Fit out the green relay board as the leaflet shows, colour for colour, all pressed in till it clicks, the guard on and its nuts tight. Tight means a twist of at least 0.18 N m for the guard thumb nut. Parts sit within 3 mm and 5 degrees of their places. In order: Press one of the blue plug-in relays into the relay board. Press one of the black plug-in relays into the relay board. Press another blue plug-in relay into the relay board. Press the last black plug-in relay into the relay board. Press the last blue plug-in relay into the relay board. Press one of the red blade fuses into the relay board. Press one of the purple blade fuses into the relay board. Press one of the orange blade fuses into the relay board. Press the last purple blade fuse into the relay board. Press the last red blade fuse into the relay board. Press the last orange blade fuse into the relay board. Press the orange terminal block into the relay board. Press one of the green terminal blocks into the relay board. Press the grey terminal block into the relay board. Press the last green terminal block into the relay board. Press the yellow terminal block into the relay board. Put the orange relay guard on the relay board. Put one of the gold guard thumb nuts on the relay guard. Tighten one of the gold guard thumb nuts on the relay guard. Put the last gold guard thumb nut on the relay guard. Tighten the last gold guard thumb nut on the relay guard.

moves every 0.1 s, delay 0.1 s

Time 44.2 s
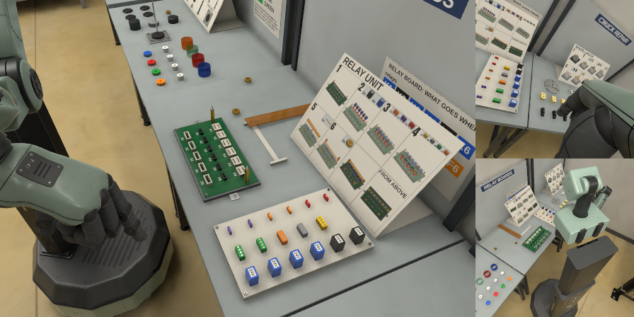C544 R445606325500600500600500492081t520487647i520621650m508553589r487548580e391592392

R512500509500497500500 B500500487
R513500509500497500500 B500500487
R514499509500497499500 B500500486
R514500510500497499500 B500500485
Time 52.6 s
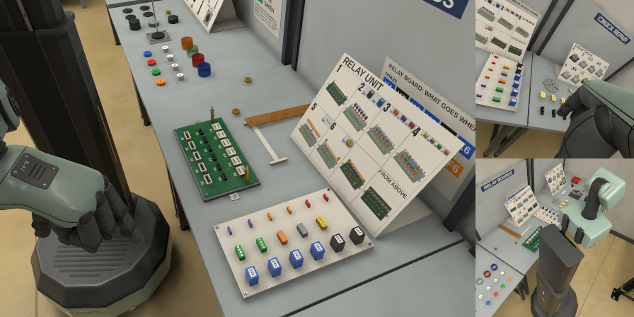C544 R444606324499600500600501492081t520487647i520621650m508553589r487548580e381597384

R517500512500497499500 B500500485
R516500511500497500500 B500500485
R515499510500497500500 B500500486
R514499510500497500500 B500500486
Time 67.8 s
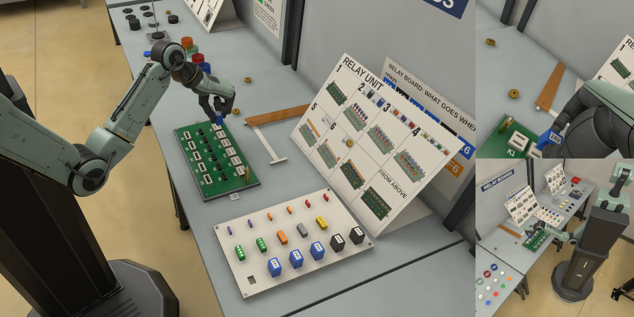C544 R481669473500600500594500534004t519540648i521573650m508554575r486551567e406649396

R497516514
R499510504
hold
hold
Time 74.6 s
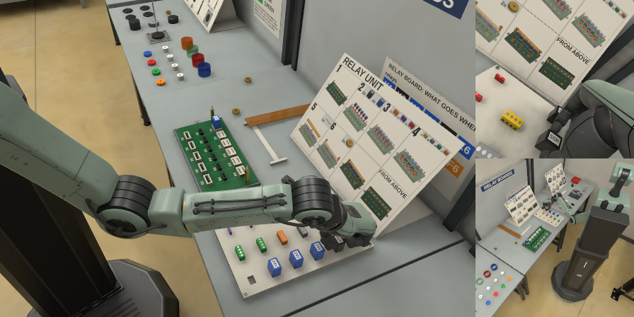C544 R555681368500600500593500537017t520531648i520582650m508552589r487548580e444636358

R499500501t500502500i500499500
Rt500504500i500497500
hold
Rt499503500i500497500
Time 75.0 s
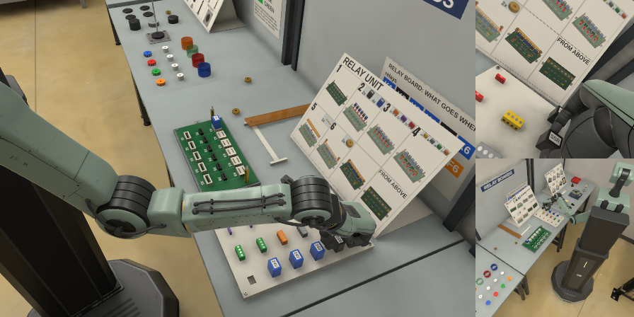C544 R555681368500600500593500537015t520533648i520581650m508552589r487548580e444636358

Rt499503500i500497500
Rt500503500i501497500
Rt500503500i500497500
Rt500503500i500497500
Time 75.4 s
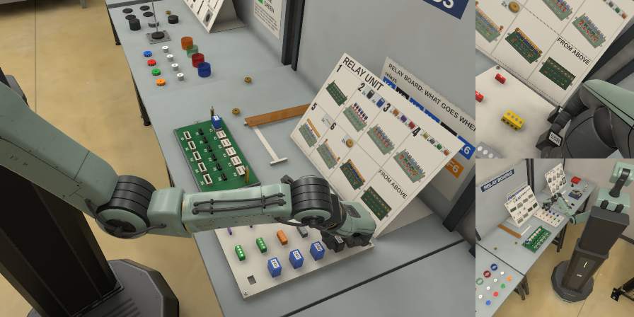C544 R555681368500600500593500537008t519537648i521577650m508552590r487548580e444636358

Rt500503500i500497500
Rt501504499i501496499
Rt502517494i503483494m500500497r500501497
R500500501t503529488i505472488m500499496r500500496
R500496501t504532486i506469486
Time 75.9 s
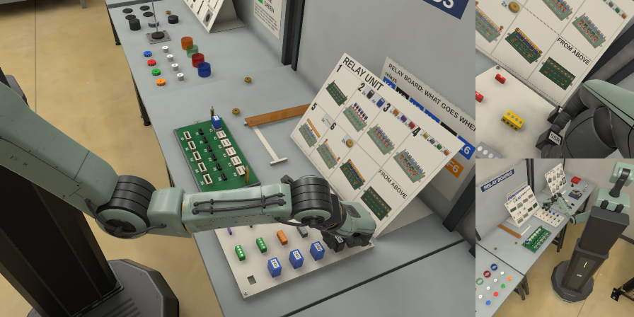C544 R555681368500600500593500537005t520540648i521574649m508553588r487549578e444636358

R500491500m500500496r500500497
R497485504t504531488m500500496r500500497
R491480512m500500496r500500497
R483480523m500500496r500501497
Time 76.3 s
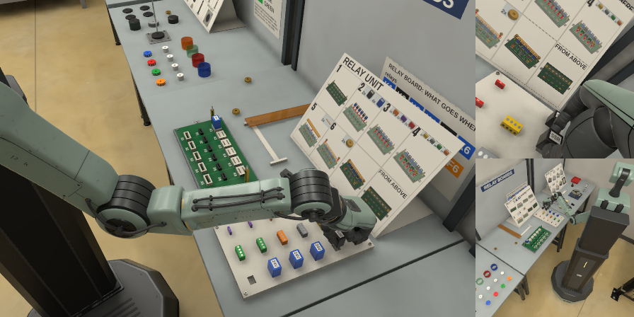C544 R554676370500600500593500537003t519541648i521574649m508552583r487549574e444636359

R475483533500501500500t504531487m500500496r500501497
R471487541
R469491543m500500497r500501497
R469493543
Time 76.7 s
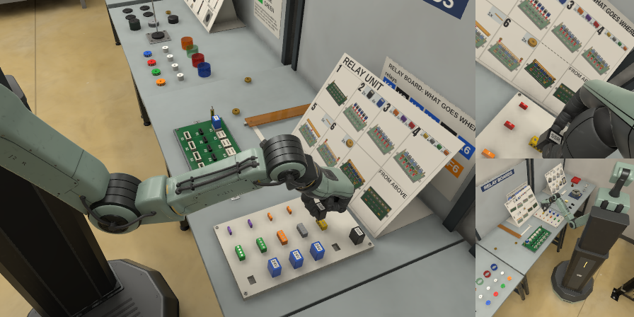C544 R543669385501600500593499536003t519541648i521574649m509552579r487550571e437641365

R469494543m500501498r500501498
R469495543500500500500t505531487r500501498
R469496543
R468497543500501501500m500501499
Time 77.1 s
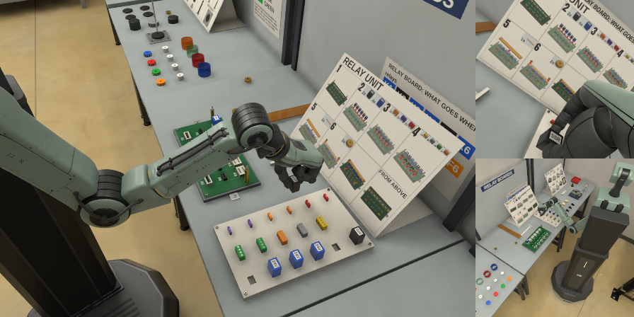C544 R529667404501600500593499536004t519541648i521574649m509553577r487551568e427646372

R469498543
R469499543
R469499542501500500500
R469499542
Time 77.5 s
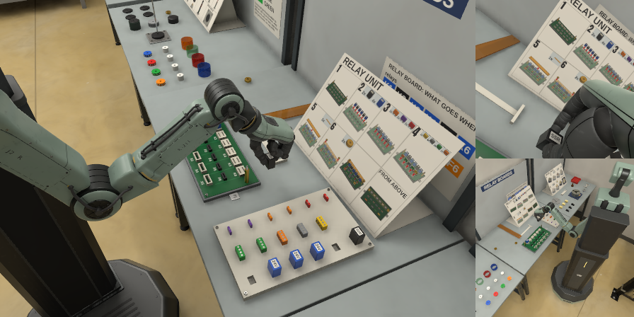C544 R517666421501600500594499535004t519541648i521574649m509554576r487551567e419649379

R469500543
R469501543
R470502543500500500500
R470503543500501500500
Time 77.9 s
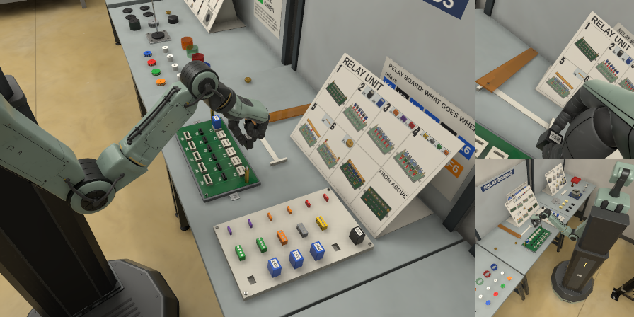C544 R502666443501600500594499535004t519541648i521574649m509554576r487551567e413650384

R469505542
R470507541
R472511539
R478514530
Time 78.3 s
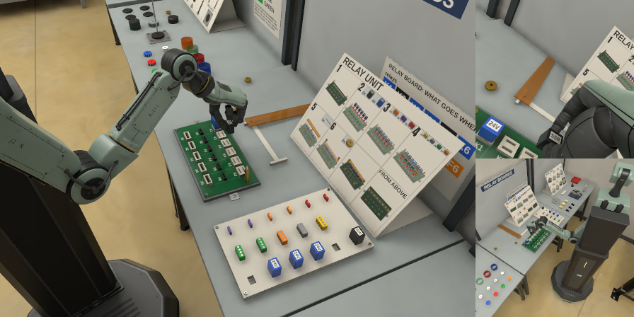C544 R489669462502600500594499534004t519541648i521574649m509554576r487551567e408650391

R487517518501500500500
R494514507
hold
R500501500
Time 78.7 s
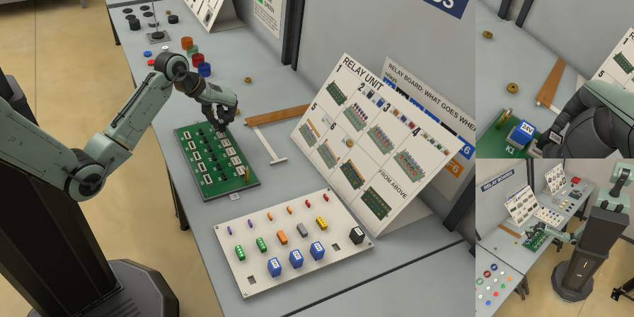C544 R483675469502600500594498534004t519541648i521574649m509554576r487551567e405650393

hold
hold
R499501499
R499503499500501499500
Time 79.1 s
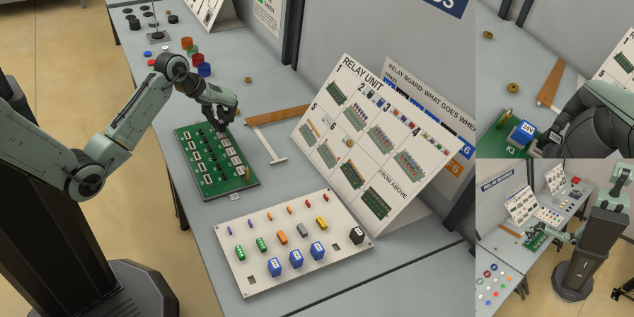C544 R483675469502600501594498534004t519541648i521574649m509554576r487551567e405651393

R499505500
R499508500
R499509500
R500508500
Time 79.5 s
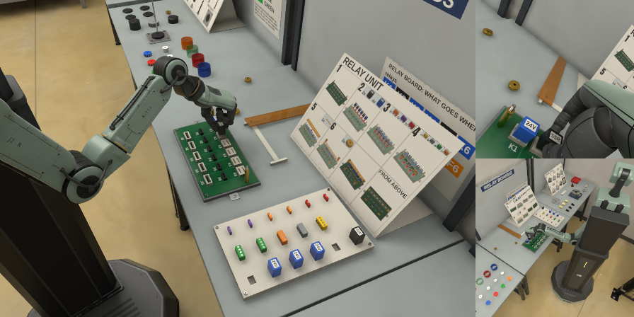C544 R483678469503600500594497533004t519541648i521574649m509554576r487551567e404651392

R500510500
R500513499
R500516499
R500516499
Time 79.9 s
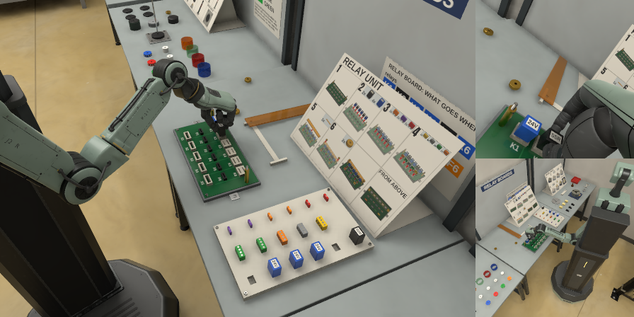C544 R483679469503600501594497533004t519541648i521574649m509554576r487551567e403651392

R500508500
R500503500
R500500500
R500497500
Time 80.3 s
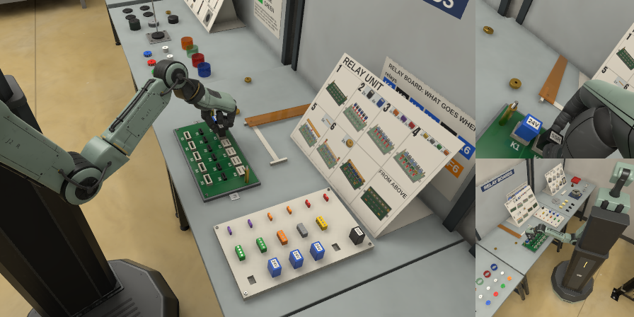C544 R483680469503600501594497533004t519541648i521574649m509554576r487551567e403651391

hold
hold
Rt503524491i504477491
Rt501508498i501492498
Rt500499500i500501500
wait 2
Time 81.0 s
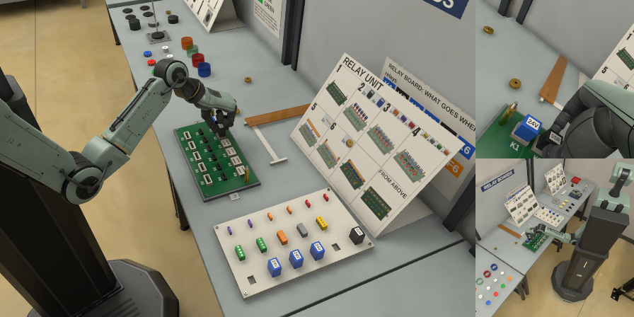C544 R483679469502600500594498533006t519539648i521575650m509554576r487551567e403651392

Rt500500499i500500499
Rt500498500i499502500
Rt500496500i499504500
hold
Rt501495500m500499504r500499504
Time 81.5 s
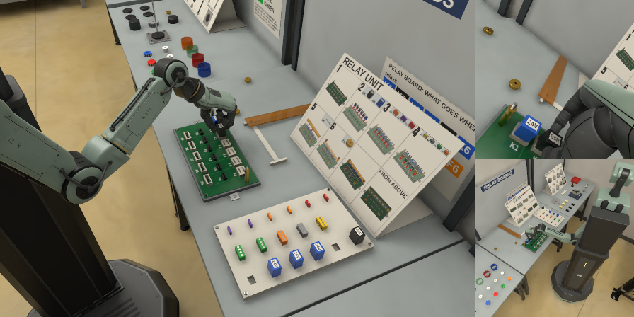C544 R483679469503600500594497533010t518537648i521578649m509554576r487551567e403651392

R500499500m500499507r500497507
R500491500t501497501m499500508r500498509
R500483498i500501501m499500504r500499507
R503480491m500500503r500500505
